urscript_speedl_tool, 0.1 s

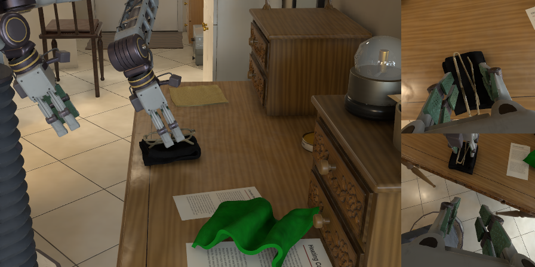R -298 478 1149, 40 90 18, 21 10 -97, 44. L -74 565 1278, 40 91 10, 24 0 -97, 57. Camera 627, 0 41 91, 100 0 0

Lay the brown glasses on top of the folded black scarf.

speedl(in_tool([0.000, 0.000, 0.000, 0.00, 0.00, 0.00]), a=5) # right
rq_move(155) # right
speedl(in_tool([0.000, 0.000, 0.000, 0.00, 0.00, 0.00]), a=5) # left
rq_move(110) # left
